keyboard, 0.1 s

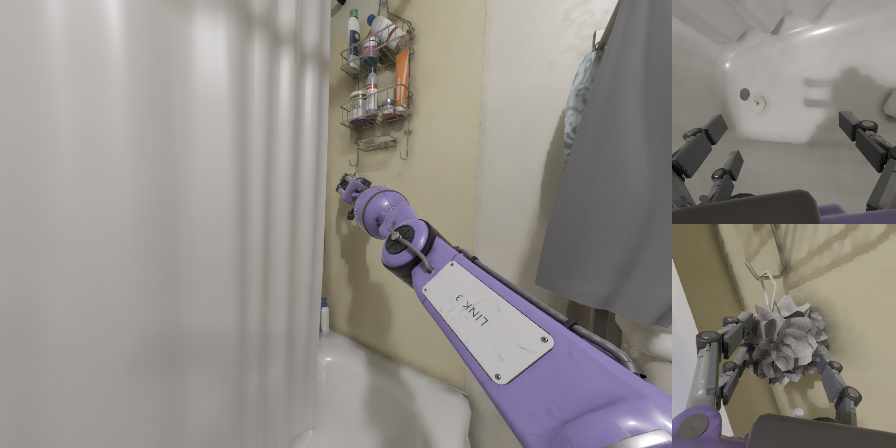R 70 -64 923, -6 -24 97, 85 49 17, 87. L -317 661 121, -55 83 0, 47 31 82, 128. Head -50 5. Camera 1024, 0 9 100, 100 0 0

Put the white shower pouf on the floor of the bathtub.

R> a2 r7 s2 x15
